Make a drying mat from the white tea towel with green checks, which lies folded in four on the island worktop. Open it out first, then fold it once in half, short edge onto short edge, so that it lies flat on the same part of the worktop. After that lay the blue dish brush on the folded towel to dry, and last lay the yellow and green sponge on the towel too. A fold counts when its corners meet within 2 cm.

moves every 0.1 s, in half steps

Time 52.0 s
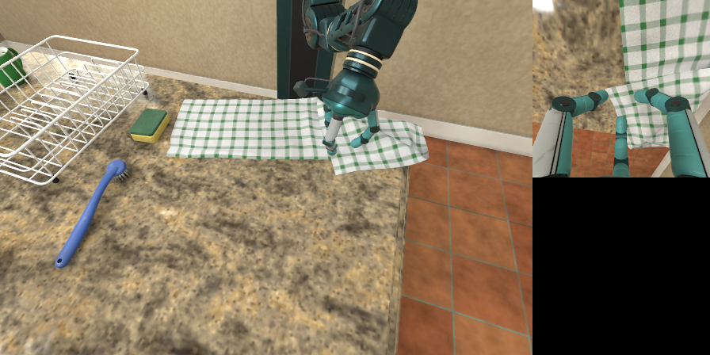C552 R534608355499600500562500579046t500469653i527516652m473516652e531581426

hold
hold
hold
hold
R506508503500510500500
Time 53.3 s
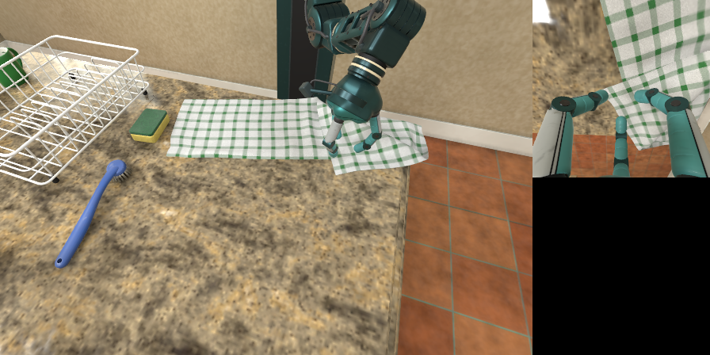C552 R536612356500600500575500566046t500469653i527516652m473516652e534581426

R521528506500532500500
R517536505500526500500
R510542504500518500500
R503538503
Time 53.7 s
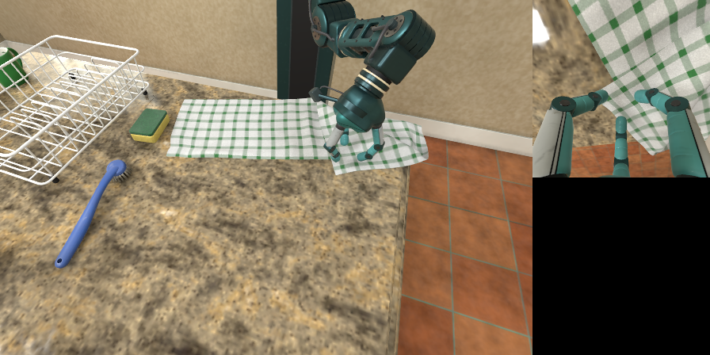C552 R540619357500600500586500551046t500469653i527516652m473516652e536581427

R501526501
R500514500
R500506500
hold
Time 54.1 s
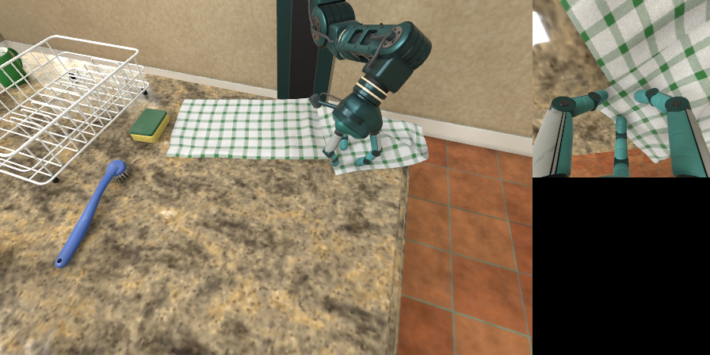C552 R540623358500600500587500550046t500469653i527515652m473516652e536581427

hold
Rt500505500i497498501m504498500
hold
Rt500505500
Rt500505500i496498500m504498500
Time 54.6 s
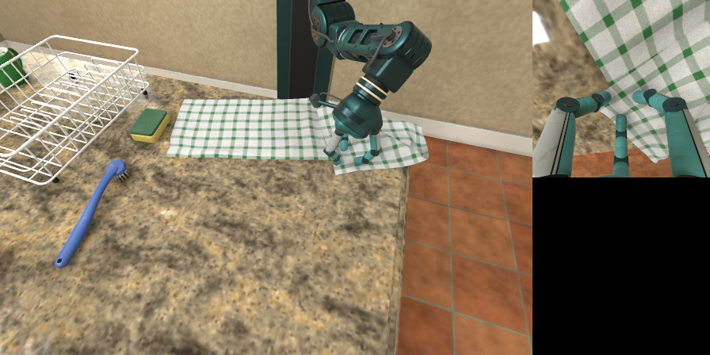C552 R540623358500600500587500550038t500474653i524514652m477514652e536581427

Rt500505500i496498500m504498500
Rt500505500m504498500
Rt500505500i497498500m504498500
Rt500505500i497498501m504498500
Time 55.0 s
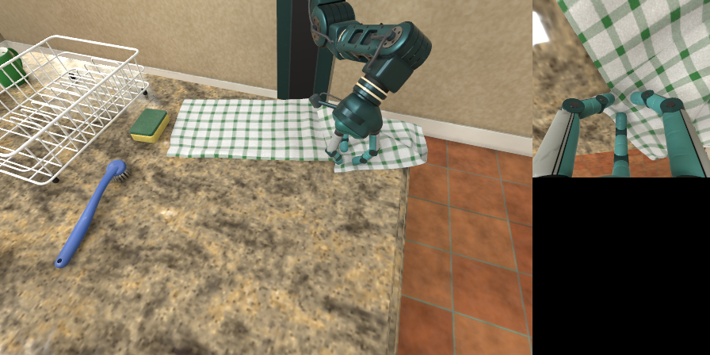C552 R540623358500600500587500550028t500481653i521512652m481511652e536581427

Rt500505500m504498500
Rt500505500i497498500m504498500
Rt500505500i496498500m504498500
Rt500505500i496498500m504498500
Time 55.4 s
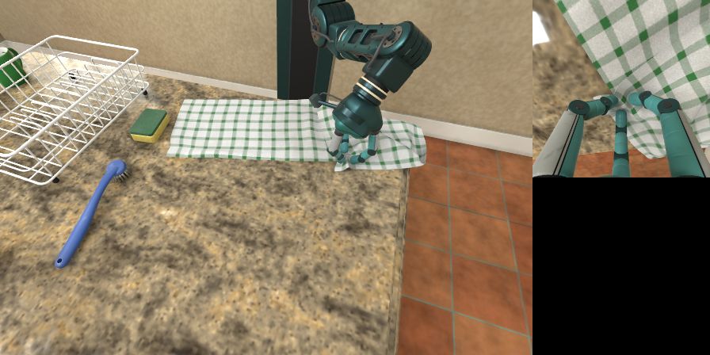C552 R540623358500600500587500550018t500486653i518511652m485509653e536581427

Rt500505500i496498500m504497500
Rt500506500i496498500m504497500
Rt500506500i496498500m505497500
Rt500506499i496498500m505497500
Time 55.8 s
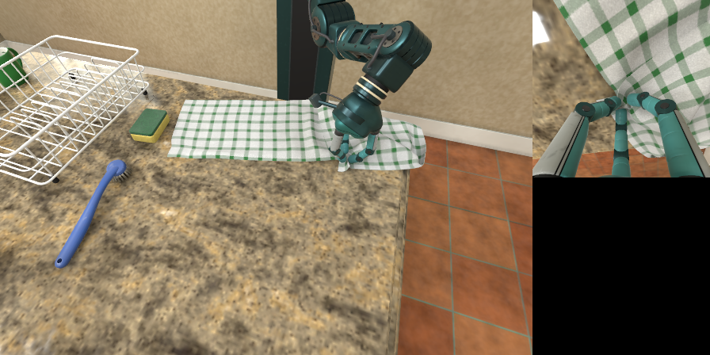C552 R540622358500600500587500550010t500492654i516509653m489506653e536581427

Rt500507499i499500500m505497500
Rt500507499m506496499
Rt500507496i492496496m509495495
Rt500519488i477487487m524486484
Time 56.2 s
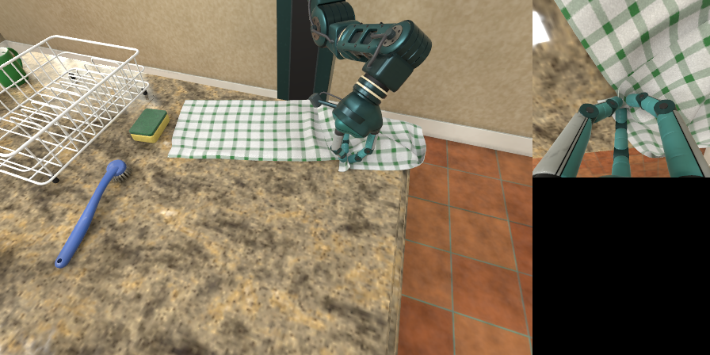C552 R540622358500600499587500550008t500493654i515509652m490506654e536581427

Rt500529479i467481475m535480470
Rt500532477i466480472m538478466
Ri469482474
Ri473484476
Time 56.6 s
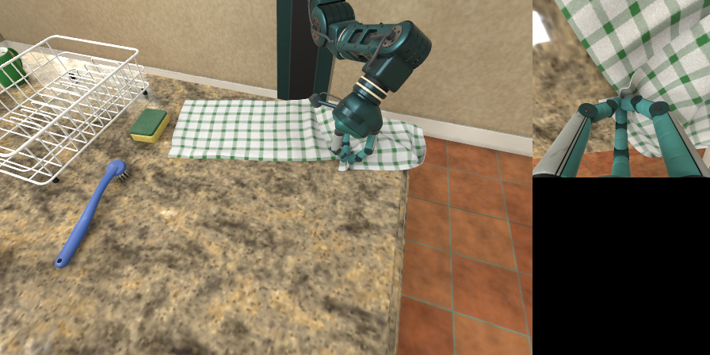C552 R540622358500600499587500550000t500494653i507504649m490506653e536581427

hold
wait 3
R507484493499490499500
R513460482496480499500
R519438474493472499500
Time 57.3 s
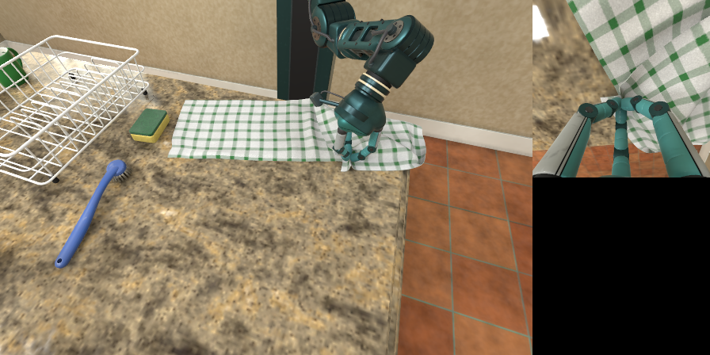C552 R541619356501600498583500555000t500494653i506504649m490506653e536581427

R517434475492472500500
R512454484494480500500
R505482494
hold
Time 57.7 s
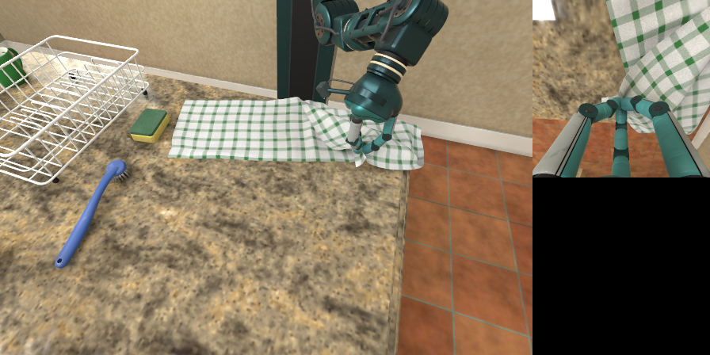C552 R544610352501600495575503566000t500495653i506504649m490506653e537578425

hold
hold
hold
R512486484496490499500
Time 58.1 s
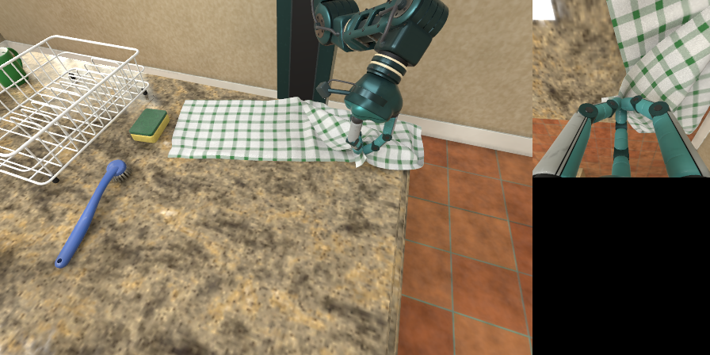C552 R544610352501600495575503567000t500495653i506504649m490506653e537578425

R526472466493480499500
R535458453492472500500
R538456450489470500500
R540458445487468499500
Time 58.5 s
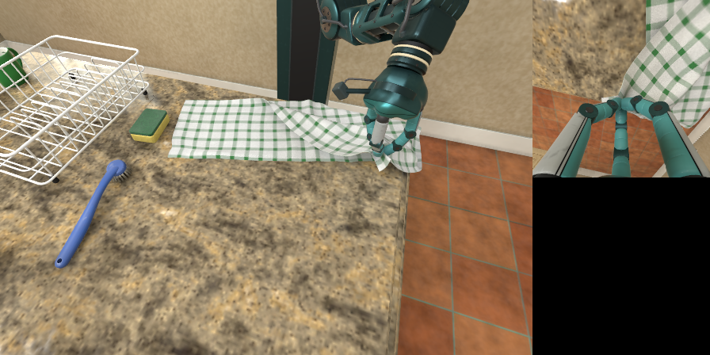C552 R551602342503599488560508579000t500495653i507504649m490506653e540573421

R543464445486466501500
R543476442485466502500
R544492440483466501500
R544512440479468499500
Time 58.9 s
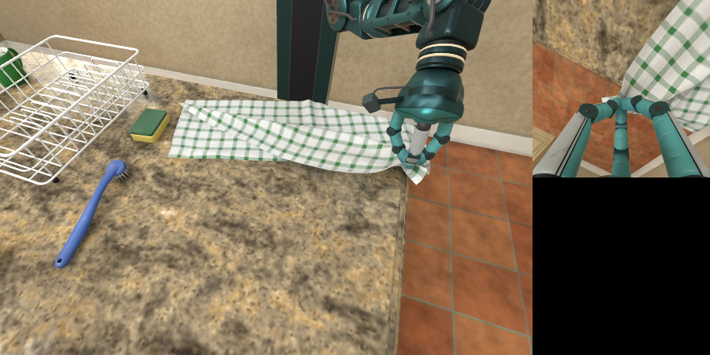C552 R560598330506598479540517590000t500495653i507504650m490506653e542567417

R543524442477470498500
R539536449476474500500
R535542453477476501500
R530548462477478501500
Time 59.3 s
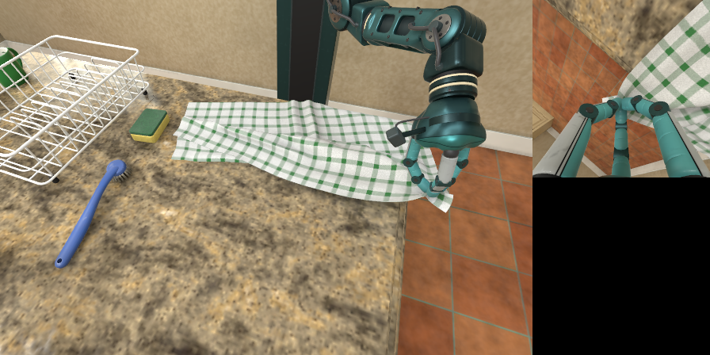C552 R567604320509594468524529592000t500495653i507504650m490506653e543566416

R524548468477478501500
R519552474477480501500
R516552477477482501500
R515548478480484501500
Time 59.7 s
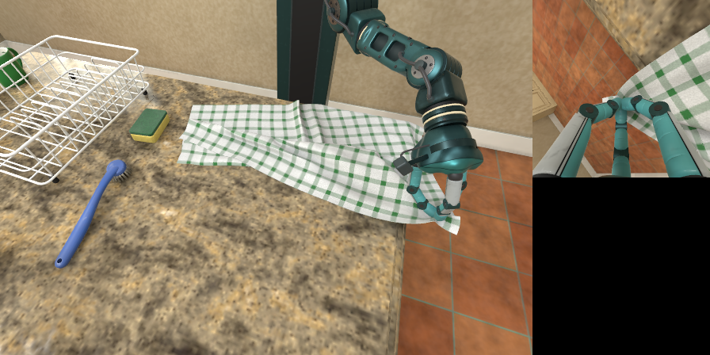C552 R572615314514588454510545589000t500495653i507504650m490506653e543568417

R513542482483486501500
R508526488489492500500
R503512497494496500500
hold
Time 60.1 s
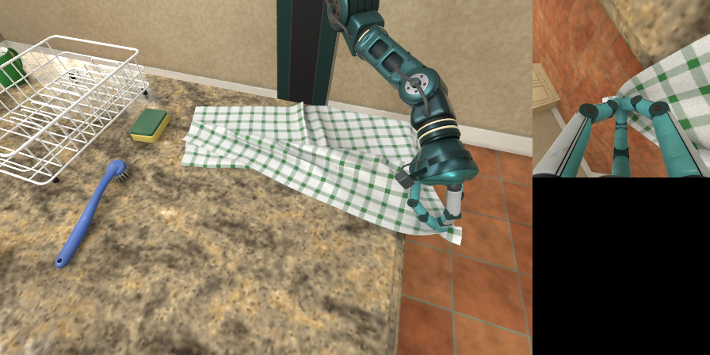C552 R574619311517585449505551586000t500495653i507504649m490506653e543567417

hold
hold
R500500500
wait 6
Rt500529479i473485476m537479467
Rt500517487i482490486m526485479
Rt500496497i500500498m506497494
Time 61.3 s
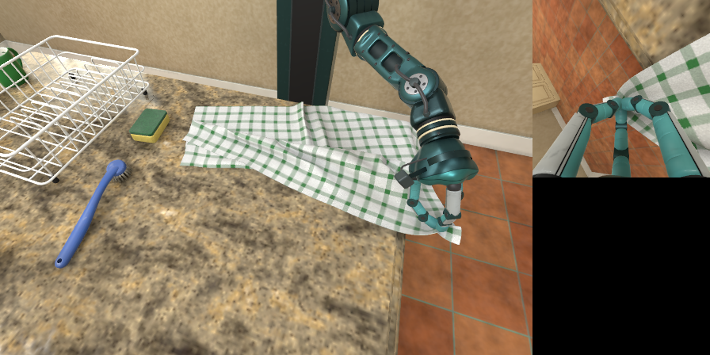C552 R574619311517585449505551586000t500495652i507504649m490506653e543567417

Rt500482501i512507503m491505499
Rt500481501i515509504m489506500
Rt500483501i515508504m488507501
Rt500494500i506504502m494503501
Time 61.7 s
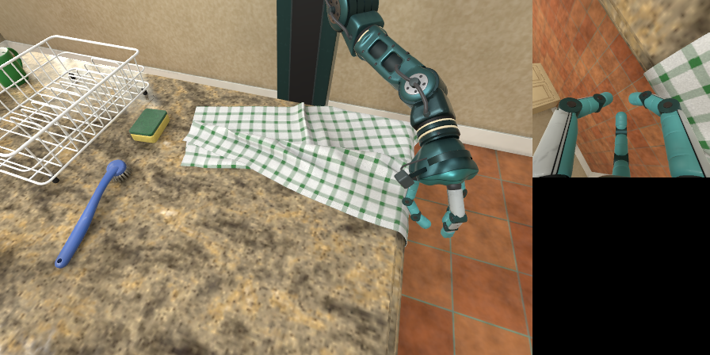C552 R574619311517585449505551586031t500475652i521512653m480512652e543567417

Rt500500499i501501500
Rt500502500
hold
Rm501500500
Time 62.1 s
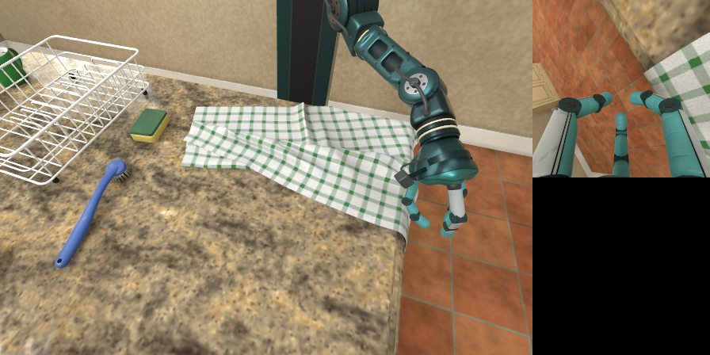C552 R574619311517585449505551586031t500476652i521512653m479512653e543567417

hold
hold
hold
hold
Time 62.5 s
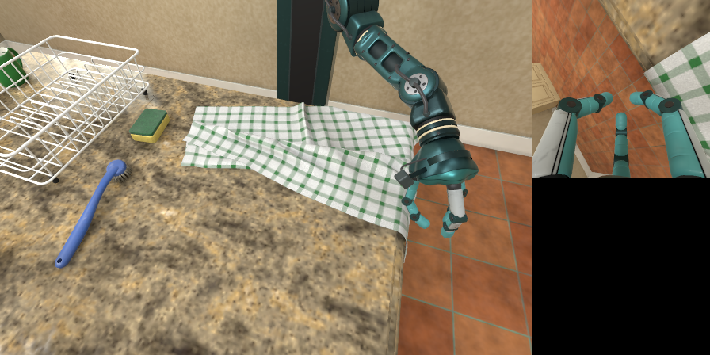C552 R574619311517585449505551586031t500476652i521512653m480512653e543567417

hold
hold
R496482502507506498500t500499500i501500500m499501500
R492464503515512498500t500497500i502501500m497501500
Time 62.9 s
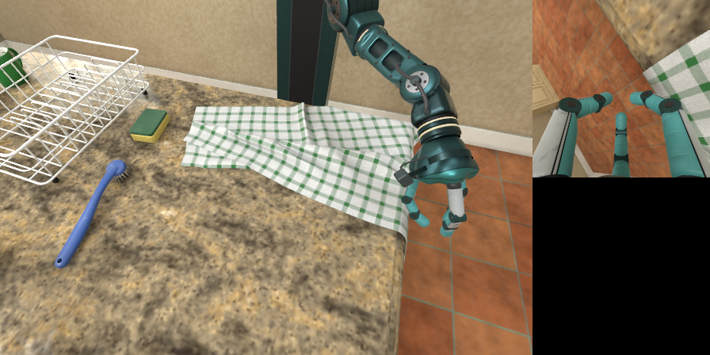C552 R573617312516586452507548587031t500476652i521512653m479512653e543567417

R487444505521518498500t500495500i504502500m496502500
R481440509524522498500t500498500i502501500m498501500
R470440518527526498500t500496500i504502500m496502500
R454452526527530498500
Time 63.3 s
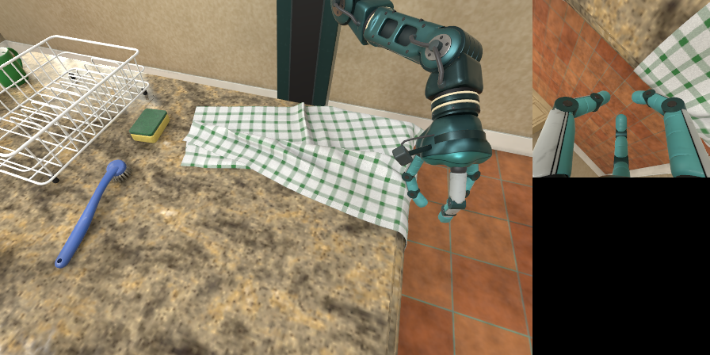C552 R568606315511593465523532592040t500471652i524514653m476514653e544562414

R433472537524532498500
R417490546521532498500
R407502553520532499500
R402504553518534501500
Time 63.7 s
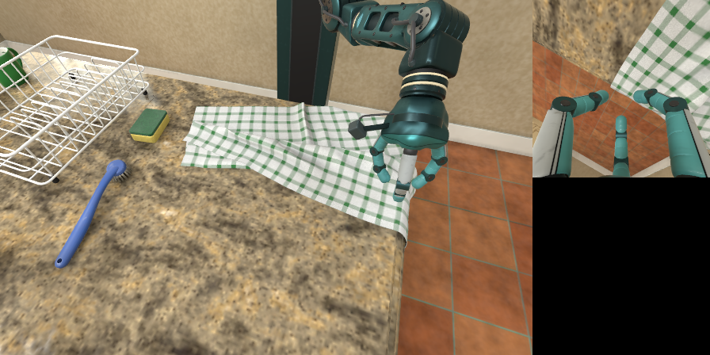C552 R554604323507597475541520589044t500470652i526515653m474515653e539566415

R400506555516534501500
R400508555514532499500
R402508556514532499500
R402506556513530501500
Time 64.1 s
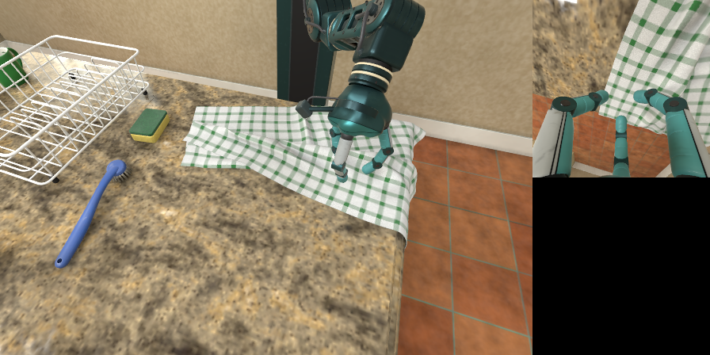C552 R532605336502599485563510577044t500470652i526515653m474515653e531573418

R400506555510530501500
R400506555510530501500
R400508555511530500500
R402506556510530498500
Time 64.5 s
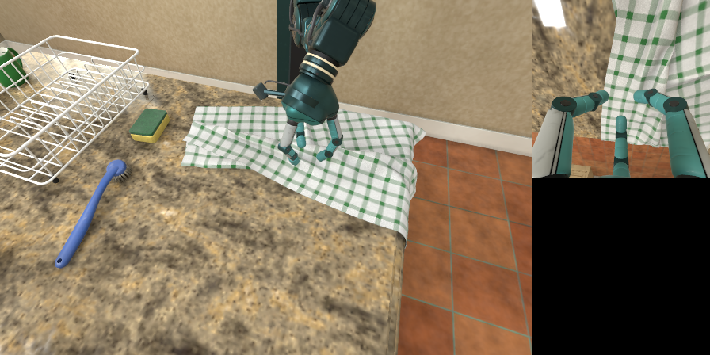C552 R512606347501600491577505563044t500470652i526515653m474515653e523579422

R402506556508532500500
R402506556508534500500
R403506555510532498500
R403506555508532500500
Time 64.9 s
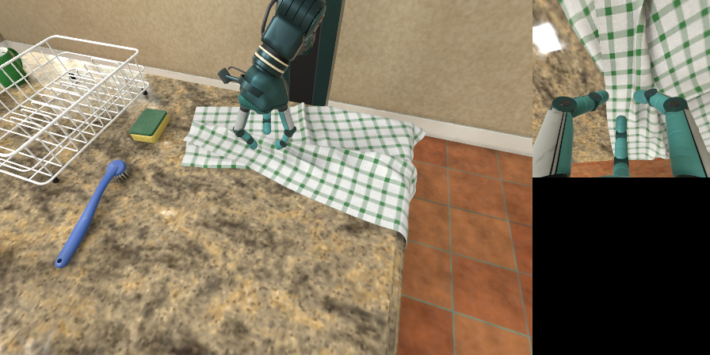C552 R492607359501600496590501544044t500470652i526515653m474515653e514582426

R403504555507532501500
R402506556506532500500
R403504555504530498500
R403506555503530500500
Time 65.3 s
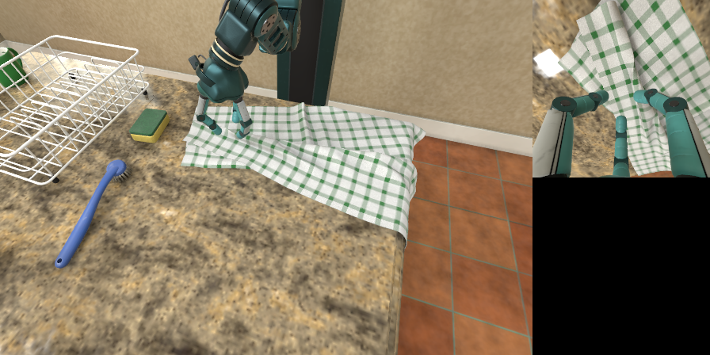C552 R472608370501600499597499523044t500470652i526515653m474515653e505584429

R406504555501528501500
R410504553501526501500
R425504543501522501500
R446504532501516501500
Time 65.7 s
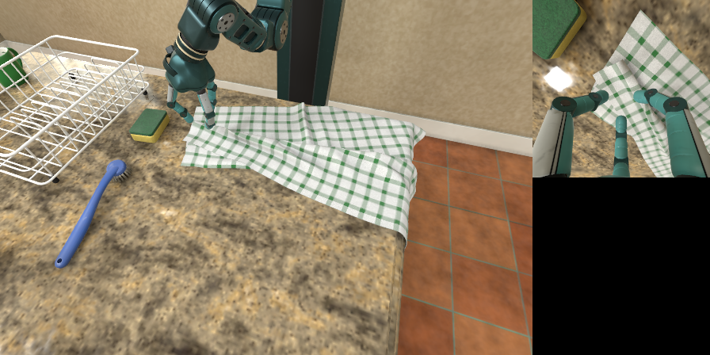C552 R455609380501600500600500506044t500470652i526515653m474515653e496585433

R471502517501510501500
hold
hold
hold
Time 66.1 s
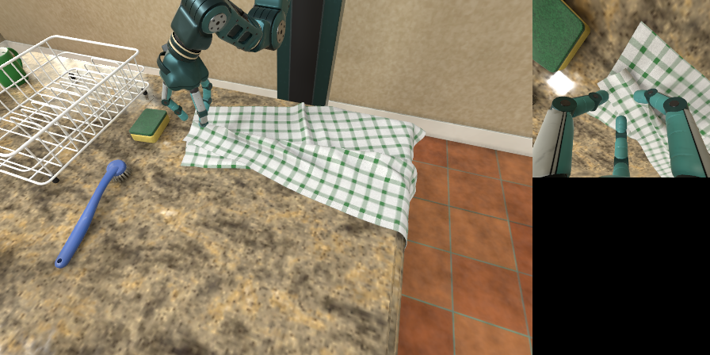C552 R453609382500600500600500503044t500470652i526515653m474515653e494585434

hold
hold
R500510500e500512500
R500526500e499528501
R500540500e499542501
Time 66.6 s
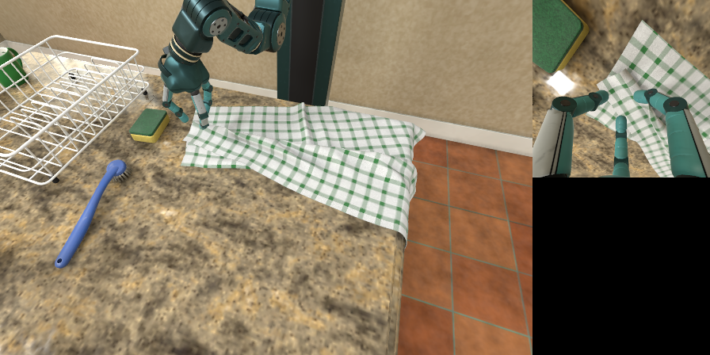C552 R453612382500600500600500503044t500470652i526515653m474515653e495587434

R500542500e500544500
R500536500e500538500
R500520500
hold
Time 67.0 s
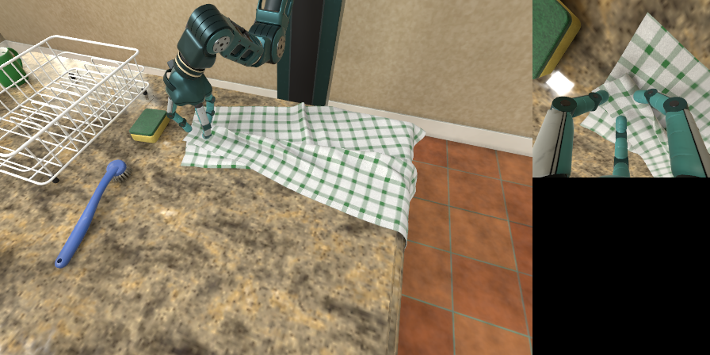C552 R453619382500600501600500503044t500470652i526515653m474515653e495594433

hold
hold
R500500500
hold
R499508501
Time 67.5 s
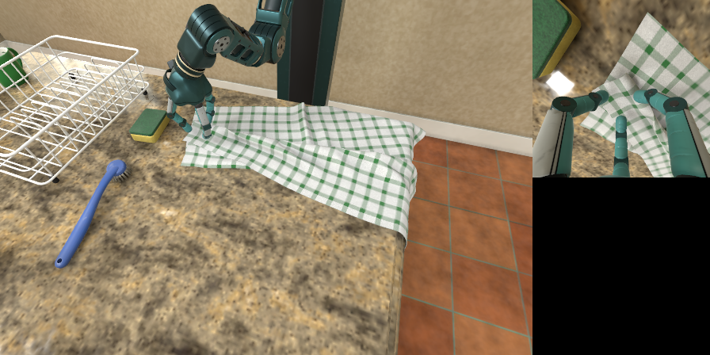C552 R453619381500600501600500503044t500470652i526515653m474515653e495594434

R496518504
R496522504
R496518502
R499512499
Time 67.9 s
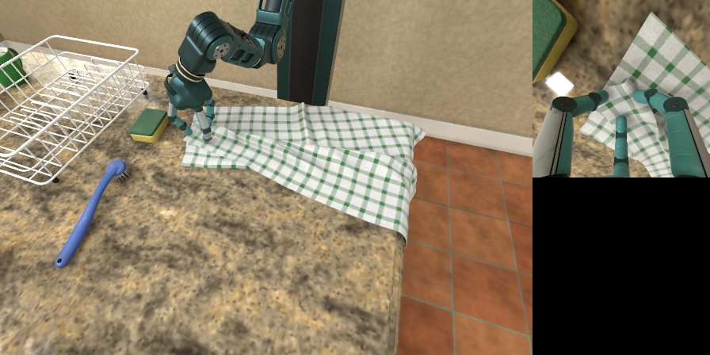C552 R452622382500600501600500503044t500470652i526515653m474515653e495595435

R500506500
hold
hold
Rt500501500i499499500m501499500
R500504500500500500500t500505500i496498500m504498500
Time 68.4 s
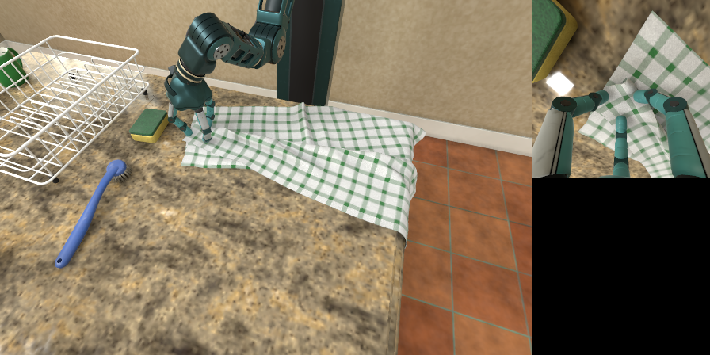C552 R452622382500600500600500503043t500470652i526515652m474515652e495595435

hold
Rt500505500i496498500m504498500
Rt500505500i496497500m504498500
Rt500505500i496497500m504498500
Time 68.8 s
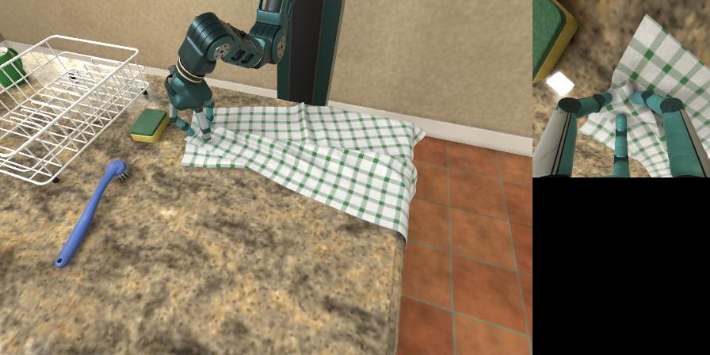C552 R452622382500600500600500503034t500476652i522513653m478513652e495595435

Rt500505500i495497500m504498500
Rt500505500i495497500m504498500
Rt500505500i495497500m504498500
Rt500505500i495497500m504497500
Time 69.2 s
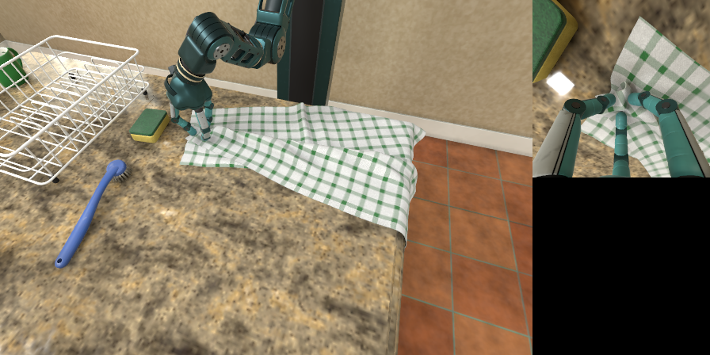C552 R452622382500600500600500503024t500482653i517510653m481511653e495595435

R500506500t500505500i494497500m505497500
Rt500505500i494497500m505497500
Rt500506499i494496499m505497499
Rt500506499i493496499m506497499
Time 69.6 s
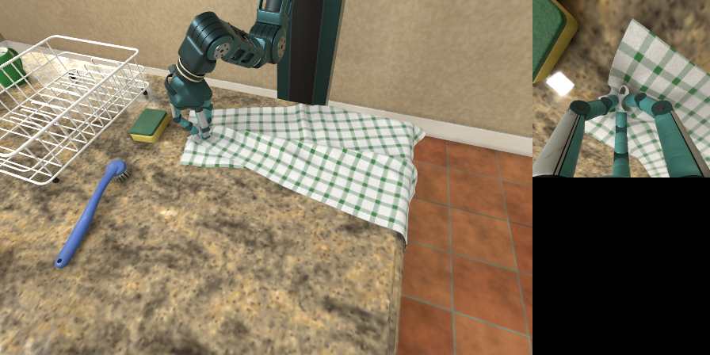C552 R452622382500600500600500503015t500487653i513508654m484509653e495595435

Rt500506500i493496499m506496499
Rt500505500i498499499m502499499
Rt500506500
Rt500507499
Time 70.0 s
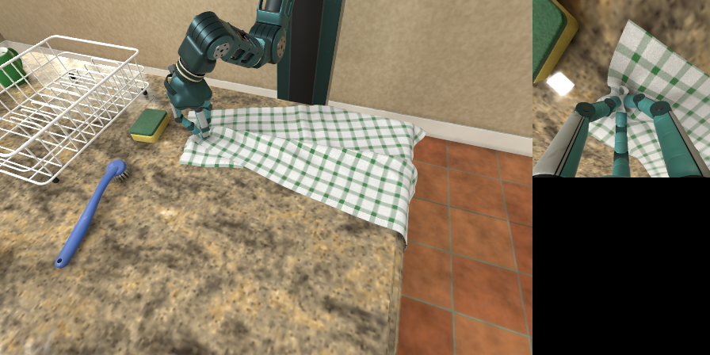C552 R452622382500600500600500503011t500492654i512507653m484509653e495595435

Rt500505497i494496497m506496497
Rt500515491i479488488m521488489
Rt500524483i468481475m532481477
Rt500529479i464479468m535480471
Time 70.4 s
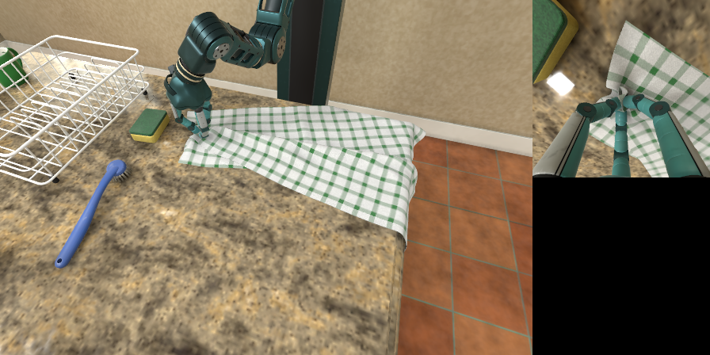C552 R451622382500600500600500503004t500494652i510506652m489507651e495595435

Rm533481472
Ri465480470
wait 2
R501484490499494501500
R501462479494488503500
R499442466492484506500
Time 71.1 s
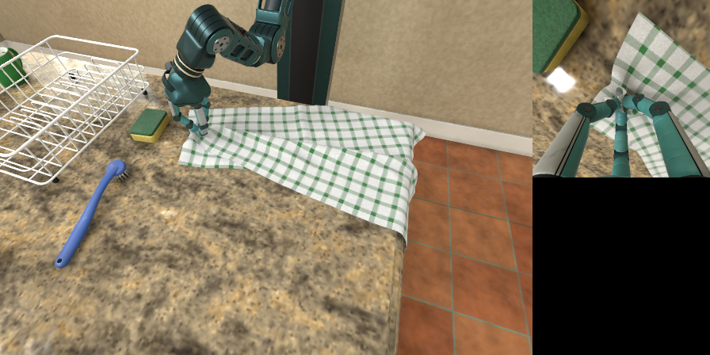C552 R452619380499600498600501507004t500494652i510506652m489506651e494594434

R497438465492484506500
R498456476494488503500
R500482492
hold
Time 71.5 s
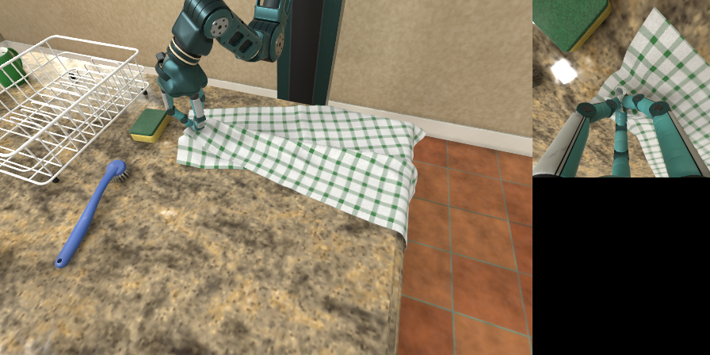C552 R451610375497600494599504515004t500494652i510506652m489506651e493591430

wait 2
R500500500
R500498497
R499492477499494501500
R500484453496488504500
R500476435493484505500
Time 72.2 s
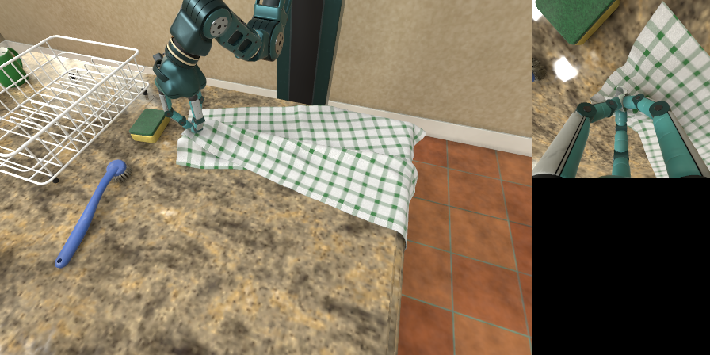C552 R451609372496600494598505517004t500494652i510506652m489506651e493589428

R500474426492482506500
R500474424492480506500m532482473
R498478422490480507500
R497488424488480508500
